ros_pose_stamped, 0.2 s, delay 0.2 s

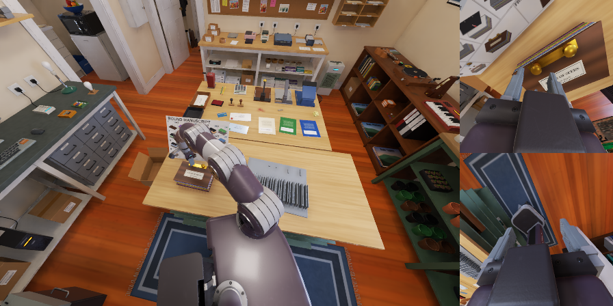R 253 -417 307, 1 -1 -100, -56 -83 0, 94. L -201 645 123, 0 1 -100, 39 -92 -1, 50. Base. Head 80 53. Camera -49 75 925, 10 59 -80, 99 -17 0
right_pose: {position: {x: 0.2532, y: -0.4170, z: 0.3073}, orientation: {x: 0.956, y: -0.292, z: 0.006, w: 0.003}}
right_gripper: {position: 0.0940}
left_pose: {position: {x: -0.2011, y: 0.6454, z: 0.1232}, orientation: {x: -0.980, y: -0.199, z: 0.000, w: 0.003}}
left_gripper: {position: 0.0500}
base: {forward: 0.0000, left: 0.0000, turn_left: 0.000}
head: {pan: 1.397, tilt: 0.933}

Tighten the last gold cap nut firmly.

right_pose: {position: {x: 0.2533, y: -0.4173, z: 0.3072}, orientation: {x: 0.956, y: -0.292, z: 0.005, w: 0.003}}
left_pose: {position: {x: -0.2161, y: 0.6106, z: 0.1939}, orientation: {x: -0.980, y: -0.199, z: 0.000, w: 0.002}}
